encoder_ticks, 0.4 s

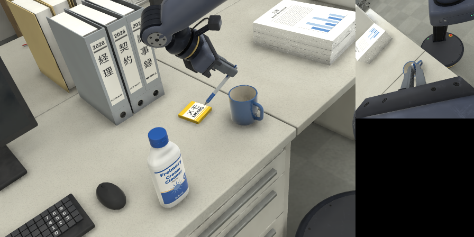R joints 10 50 71 -21 97 -18, 442 -147 213, -64 -26 -73, -27 96 -11, 9. Torso joints 480. Camera 438 601 706, 16 -75 -64, -98 -7 -17
2158,2612,2859,1805,3155,1841,9,480

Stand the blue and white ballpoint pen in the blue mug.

2176,2667,2855,1675,3244,1737,0,480
